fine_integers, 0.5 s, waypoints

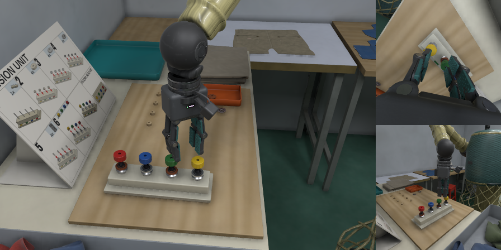R 649 304 940, 0 0 -100, 62 78 0, 42. Base. Camera 374 843 1426, 36 -73 -58, -90 -44 0
64853,30395,94009,-10320,-29625,2,4212,0,0,0

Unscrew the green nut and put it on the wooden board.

67683,31334,93341,-17186,-26294,4,4213,-27,2,-2
